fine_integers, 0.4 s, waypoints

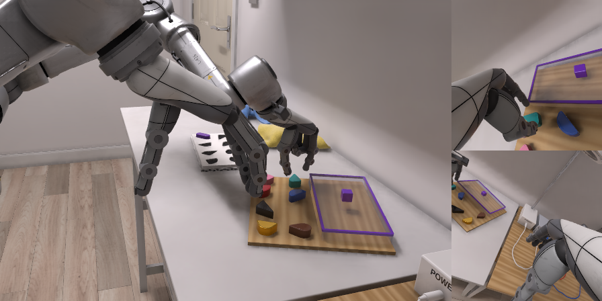R 503 -329 1022, 0 0 -100, 100 0 0, 104, tips 9 -10 133, 25 112 135, 7 113 135, -11 113 131. L 754 65 856, 3 2 -100, -92 -38 -4, 19, tips 15 -26 134, 16 -75 136, 7 -47 80, -11 -43 71. Base. Camera 469 -773 1235, 14 92 -37, 99 -14 2
50333,-32872,102248,-22134,-22233,-15,10370,877,-990,13309,2488,11227,13491,651,11270,13534,-1138,11311,13134,75384,6526,85610,-25862,17267,-303,1856,1459,-2628,13397,1627,-7532,13580,699,-4677,7988,-1077,-4346,7117,0,0,0

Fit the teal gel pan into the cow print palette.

50348,-32877,102234,-22135,-22233,-19,10370,878,-986,13311,2491,11221,13493,655,11266,13535,-1140,11305,13136,75274,6618,82923,-25866,17264,-307,1833,1487,-2606,13402,1679,-7516,13506,684,-4727,8001,-1077,-4378,7048,-6,-1,1
